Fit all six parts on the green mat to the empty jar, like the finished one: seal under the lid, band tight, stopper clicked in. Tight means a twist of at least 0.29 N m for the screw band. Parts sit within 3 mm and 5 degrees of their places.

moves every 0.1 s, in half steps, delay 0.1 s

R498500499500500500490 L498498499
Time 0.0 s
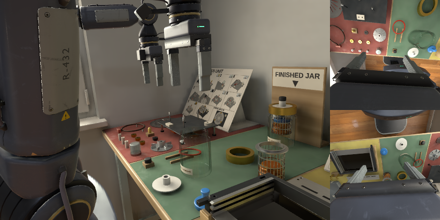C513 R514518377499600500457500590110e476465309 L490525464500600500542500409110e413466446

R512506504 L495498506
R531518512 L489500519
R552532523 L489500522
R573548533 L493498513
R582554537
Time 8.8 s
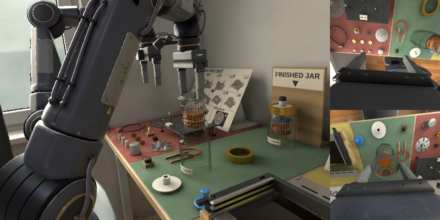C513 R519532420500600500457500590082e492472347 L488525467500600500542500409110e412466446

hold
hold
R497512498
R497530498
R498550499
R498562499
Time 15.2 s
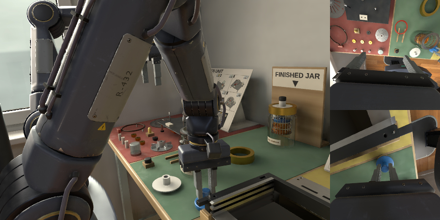C513 R520585377499600499402499482020e500474322 L488525467500600500542500409110e412466446

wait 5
R498476499
R499450502
R500426517
R500412534
R500408544
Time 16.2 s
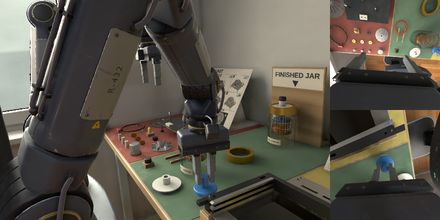C513 R520571380500600499402500482020e495471319 L488525467500600500542500409110e412466446

R498406550
R499406553
R501408557
R502420566
R501430577
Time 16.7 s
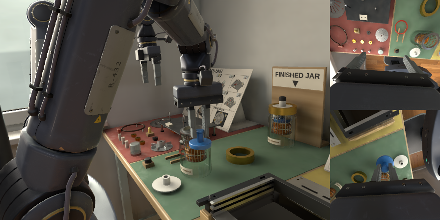C513 R520548395499600499402499482020e494470324 L488525467500600500542500409110e412466446

R498454588
R497472596
R496492584
R498506565501500498500
R498518540
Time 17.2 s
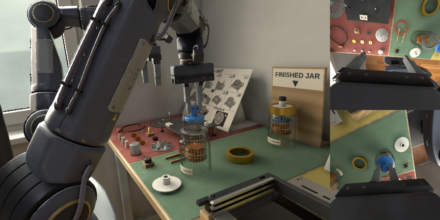C513 R520541416499600499402499482020e498474339 L488525467500600500542500409110e412466446

R499526519e515514521
R499518504
R500508500
hold
hold
hold
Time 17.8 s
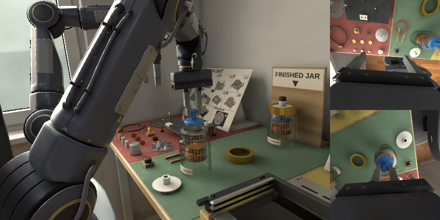C513 R520546420500600499402500482020e500476345 L488525467500600500542500409110e412466446

R497510498
R496526499
R497542500
R500550500
R500552497
R498544496
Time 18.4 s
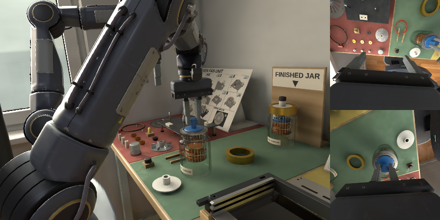C513 R519554420500600499402500482020e502478346 L488525467500600500542500409110e412466446

R498532496
R498522499
R500512500
hold
hold
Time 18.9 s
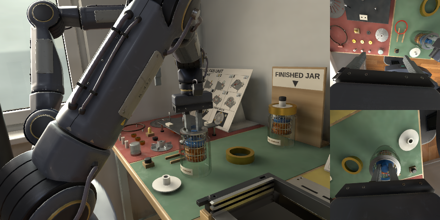C513 R519562420500600499402500482020e504479347 L488525467500600500542500409110e412466446

hold
R498498499500500500515
R498498499500500500508
hold
hold
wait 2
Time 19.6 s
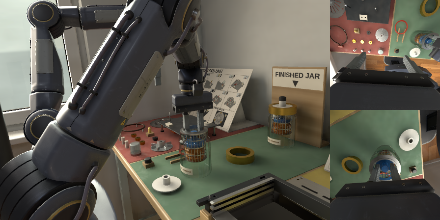C513 R519562421500600499402500482028e504479347 L488525467500600500542500409110e412466446

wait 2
R497476498 L505510494500516500488
R497450493 L513524489500534500500
R506432477 L525540486497556500500
R520428455 L533552485496574502500
R533442427 L539560484496584502500
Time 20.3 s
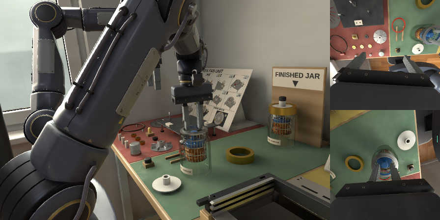C513 R520554419500600499402500482028e502477344 L491530466500600499521499402108e415466447

R541462406 L537562483496586499500
R544472398 L536562481494588498500
R545472400 L538564481494588498500
R544474401 L539562484494586498500
R543476400 L538562485494586498500
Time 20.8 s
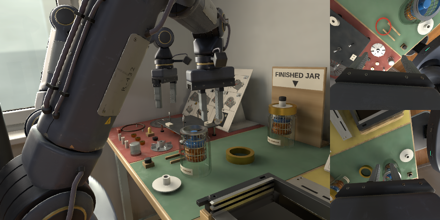C513 R531543396500600500402500482028e497472326 L501547461497600495445494417098e428470452

R541476402 L538562485492588497500
R538476407 L537560483492586497500
R530480421 L536562484491588496500
R521486444 L534556487492584494500
R512492467 L527548493492582494500
